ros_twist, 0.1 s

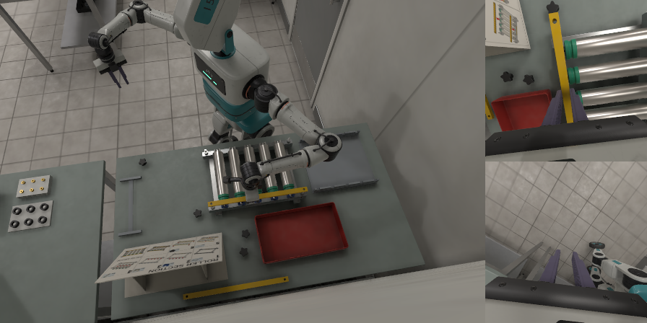R 419 -390 1018, -1 0 -100, -99 11 1, 30. L 313 454 970, 0 0 -100, -51 -86 0, 19. Base. Camera 579 741 2127, -27 -34 -90, -77 64 -1

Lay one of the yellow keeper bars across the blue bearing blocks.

right_twist: {linear: {x: 0.000, y: 0.000, z: 0.000}, angular: {x: 0.00, y: 0.00, z: 0.00}}
right_gripper: {position: 0.030}
left_twist: {linear: {x: 0.005, y: 0.005, z: -0.015}, angular: {x: 0.00, y: 0.00, z: 0.00}}
left_gripper: {position: 0.000}
cmd_vel: {linear: {x: 0.000, y: 0.000}, angular: {z: 0.00}}
